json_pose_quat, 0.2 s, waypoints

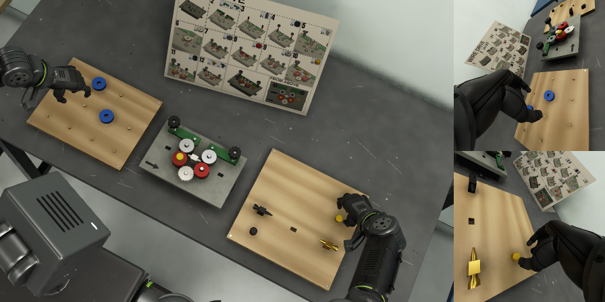R 531 -446 54, 1 2 -100, 71 71 2, 17, tips 12 19 104, 13 60 105, 6 37 62, -8 34 55, -17 33 50. L 449 276 148, 0 0 -100, -71 70 0, 28, tips 12 -12 104, 12 -67 105, 5 -37 62, -8 -34 55, -18 -33 50. Base. Camera 34 -251 1396, 35 10 -93, 46 -89 8
{"right": {"position": [0.531, -0.446, 0.054], "rotation": [0.002, 0.382, 0.924, 0.012], "gripper": 0.017, "thumb": [0.012, 0.019, 0.104], "index": [0.013, 0.060, 0.105], "middle": [0.006, 0.037, 0.062], "ring": [-0.008, 0.034, 0.055], "little": [-0.017, 0.033, 0.050]}, "left": {"position": [0.449, 0.276, 0.148], "rotation": [0.001, 0.385, -0.923, 0.001], "gripper": 0.028, "thumb": [0.012, -0.012, 0.104], "index": [0.012, -0.067, 0.105], "middle": [0.005, -0.037, 0.062], "ring": [-0.008, -0.034, 0.055], "little": [-0.018, -0.033, 0.050]}, "base": [0.000, 0.000, 0.000]}

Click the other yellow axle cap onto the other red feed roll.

{"right": {"position": [0.531, -0.447, 0.046], "rotation": [0.005, 0.383, 0.924, 0.010], "index": [0.012, 0.060, 0.106], "middle": [0.005, 0.037, 0.062], "little": [-0.018, 0.033, 0.050]}, "left": {"thumb": [0.012, -0.011, 0.104], "index": [0.013, -0.067, 0.105], "little": [-0.017, -0.033, 0.049]}}
